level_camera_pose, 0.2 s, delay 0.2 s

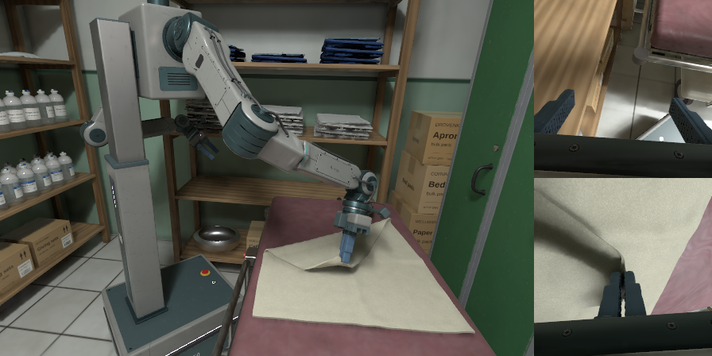R 219 451 665, -22 89 -41, 22 -36 -91, 4. L -252 357 1381, 73 69 -1, -1 0 -100, 110. Camera 1199, 1 33 95, 100 -2 0
R555613416478589459522464409004 L437589595573569499499500400110

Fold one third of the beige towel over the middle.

R539607413468579448499444417000 L437589595573568499499500400110
